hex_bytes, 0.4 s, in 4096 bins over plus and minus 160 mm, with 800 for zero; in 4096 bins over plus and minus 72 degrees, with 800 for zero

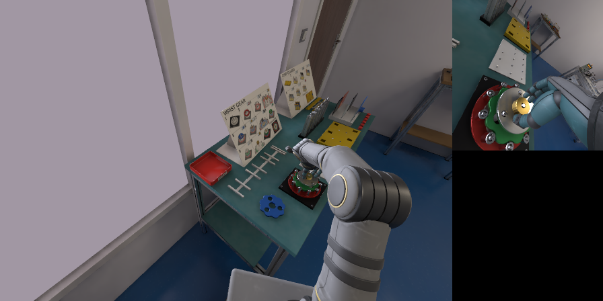R 352 595 483, -2 100 0, 94 2 35, 38, tips 13 14 104, 18 64 106, 3 65 106. Base. Camera 1482, 0 68 73, 100 0 0

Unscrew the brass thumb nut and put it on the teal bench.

80B7F280B7F6809CD78878008008008008008008037F27FE800800800
